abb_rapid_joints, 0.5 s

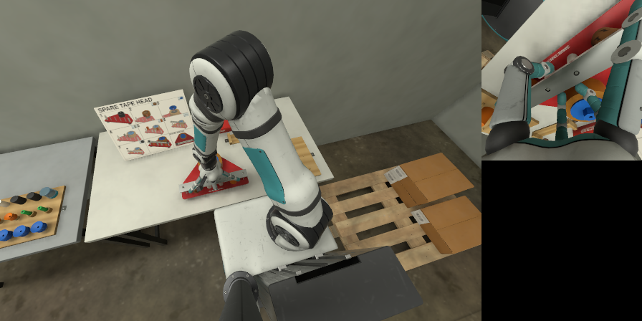R joints -33 31 132 1 17 32, 371 206 969, -1 0 -100, 100 0 -1, 50, tips 0 -34 146, 113 -37 129, 19 27 146, -19 26 147, -111 -36 131. Torso joints 848. Base. Head -15 61. Camera 5 172 1776, 47 -13 -87, -26 -97 0
MoveAbsJ [-33.2,31.4,131.7,0.8,17.2,32.5], vmax, fine, tool0;
g_MoveTo 50.5;
Set_thumb [0.0,-34.0,146.3];
Set_index [112.9,-36.7,129.1];
Set_middle [19.5,26.9,146.4];
Set_ring [-19.1,26.3,146.6];
Set_little [-111.3,-36.2,130.7];
Set_torso [848.1];
Set_base [0.0,0.0,0.0];
Set_head [-15.0,60.9];

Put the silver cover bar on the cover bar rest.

MoveAbsJ [-33.2,31.5,131.6,0.8,17.1,32.5], vmax, fine, tool0;
g_MoveTo 31.3;
Set_thumb [0.0,-21.5,142.7];
Set_index [111.9,-36.7,130.1];
Set_middle [12.6,16.2,142.8];
Set_ring [-11.4,16.0,143.1];
Set_little [-111.2,-36.2,129.7];
Set_base [0.0,0.1,0.0];
